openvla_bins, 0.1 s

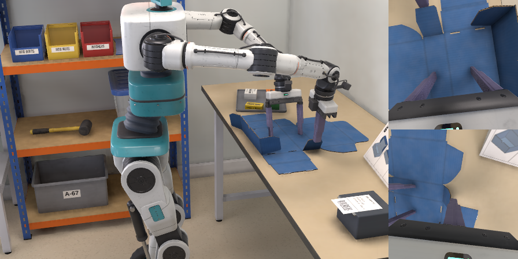R 436 31 1895, -1 85 52, 22 51 -83, 0. L 355 14 2074, 8 99 15, -98 10 -19, 108. Base. Camera 857, -2 -92 -40

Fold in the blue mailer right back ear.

126 123 136 138 127 130 0 128 128 128 128 128 128 217 128 128 128
